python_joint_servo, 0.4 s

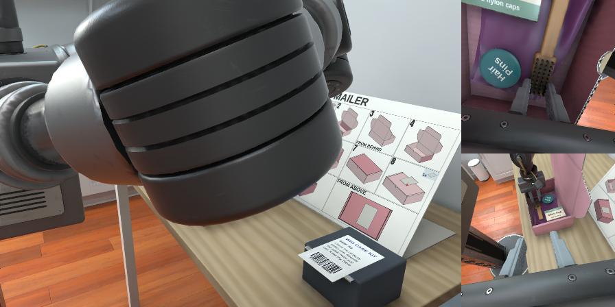R joints 139 70 -122 124 -37 44 -98, 407 -246 252, 0 79 -62, 100 0 0, 40. L joints 112 10 -113 124 -62 8 -65, 403 83 32, 0 0 -100, -100 -7 0, 25. Torso joints 605. Base. Camera 112 -765 425, 42 84 -34, 89 -45 0
right.servo_j([2.430, 1.225, -2.137, 2.171, -0.651, 0.777, -1.714])
right.gripper.move(0.040)
left.servo_j([1.954, 0.167, -1.980, 2.156, -1.082, 0.133, -1.129])
left.gripper.move(0.025)
torso.move(0.605)
base.move(0.000, 0.000, 0.000)

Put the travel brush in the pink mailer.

left.servo_j([1.955, 0.169, -1.979, 2.153, -1.082, 0.136, -1.134])
left.gripper.move(0.036)
